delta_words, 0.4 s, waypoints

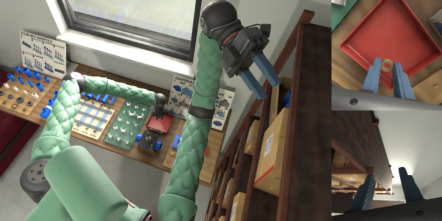R 216 392 314, 41 13 -90, 19 -98 -5, 40. L -33 1404 850, 0 100 -1, 97 1 23, 20. Base. Camera 1482, 1 84 55, 100 -1 0

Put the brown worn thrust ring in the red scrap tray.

R left 1 L right 1 down 24 away 4 tipaway 1 close 6 B500500500
